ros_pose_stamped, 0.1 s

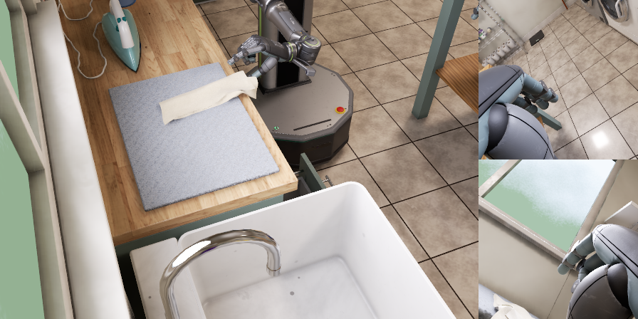R 549 -450 927, 9 -92 -39, 4 -39 92, 65, tips 11 -5 147, 18 104 150, 7 52 88, -12 48 79, -25 46 71. L 729 268 1005, 0 0 -100, -100 0 0, 114, tips 18 13 147, 25 -124 148, 5 -124 149, -15 -125 145, -33 -123 122. Camera 1720 -850 1879, -64 21 -73, 34 94 -3
right_pose: {position: {x: 0.5491, y: -0.4499, z: 0.9265}, orientation: {x: 0.834, y: 0.040, z: 0.025, w: 0.550}}
right_gripper: {position: 0.0653}
right_thumb: {thumb_x: 0.0110, thumb_y: -0.0053, thumb_z: 0.1467}
right_index: {index_x: 0.0181, index_y: 0.1040, index_z: 0.1496}
right_middle: {middle_x: 0.0073, middle_y: 0.0516, middle_z: 0.0883}
right_ring: {ring_x: -0.0120, ring_y: 0.0478, ring_z: 0.0786}
right_little: {little_x: -0.0252, little_y: 0.0464, little_z: 0.0711}
left_pose: {position: {x: 0.7287, y: 0.2677, z: 1.0053}, orientation: {x: 0.707, y: -0.708, z: 0.000, w: 0.001}}
left_gripper: {position: 0.1142}
left_thumb: {thumb_x: 0.0179, thumb_y: 0.0126, thumb_z: 0.1470}
left_index: {index_x: 0.0251, index_y: -0.1241, index_z: 0.1484}
left_middle: {middle_x: 0.0048, middle_y: -0.1245, middle_z: 0.1491}
left_ring: {ring_x: -0.0149, ring_y: -0.1253, ring_z: 0.1446}
left_little: {little_x: -0.0334, little_y: -0.1229, little_z: 0.1224}

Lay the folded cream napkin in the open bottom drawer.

right_pose: {position: {x: 0.5513, y: -0.4628, z: 0.9290}, orientation: {x: 0.817, y: 0.041, z: 0.029, w: 0.574}}
right_gripper: {position: 0.0503}
right_thumb: {thumb_x: 0.0255, thumb_y: 0.0263, thumb_z: 0.1462}
right_index: {index_x: 0.0181, index_y: 0.1041, index_z: 0.1496}
right_middle: {middle_x: 0.0078, middle_y: 0.0516, middle_z: 0.0880}
right_ring: {ring_x: -0.0121, ring_y: 0.0479, ring_z: 0.0785}
right_little: {little_x: -0.0250, little_y: 0.0471, little_z: 0.0708}
left_pose: {position: {x: 0.7287, y: 0.2663, z: 1.0053}, orientation: {x: 0.707, y: -0.707, z: -0.001, w: 0.000}}
